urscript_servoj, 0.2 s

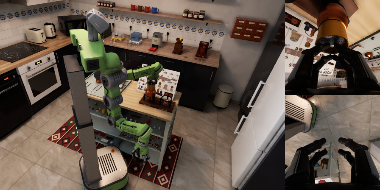R joints 71 -2 -5 124 106 157 103, 150 -499 71, -9 -4 -100, 43 -90 0, 31, tips 18 -24 147, 18 23 146, -18 24 147, -18 -24 146. L joints -21 7 66 36 90 144 120, 559 143 228, 10 51 -85, -98 20 0, 7, tips 19 10 146, 18 -13 146, -18 -5 145, -18 5 145. Torso joints 810. Base. Camera -207 -1132 1109, 39 72 -58, 90 -44 6
servoj([1.2318, -0.0315, -0.0911, 2.1657, 1.8451, 2.7341, 1.8036]) # right
rq_move(192) # right
set_thumb([0.018, -0.024, 0.147]) # right
set_index([0.018, 0.023, 0.146]) # right
set_middle([-0.018, 0.024, 0.147]) # right
set_ring([-0.018, -0.024, 0.146]) # right
servoj([-0.3589, 0.1208, 1.1520, 0.6286, 1.5701, 2.5173, 2.0938]) # left
rq_move(241) # left
set_thumb([0.019, 0.010, 0.146]) # left
set_index([0.018, -0.013, 0.146]) # left
set_middle([-0.018, -0.005, 0.145]) # left
set_ring([-0.018, 0.005, 0.145]) # left
set_torso([0.810])
set_base([0.000, 0.000, 0.0000])

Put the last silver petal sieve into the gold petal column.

rq_move(193) # right
set_thumb([0.018, -0.023, 0.147]) # right
servoj([-0.3585, 0.1217, 1.1370, 0.6376, 1.5796, 2.5075, 2.1050]) # left
rq_move(255) # left
set_thumb([0.019, -0.005, 0.139]) # left
set_index([0.018, 0.006, 0.138]) # left
set_middle([-0.018, 0.012, 0.136]) # left
set_ring([-0.018, -0.012, 0.136]) # left
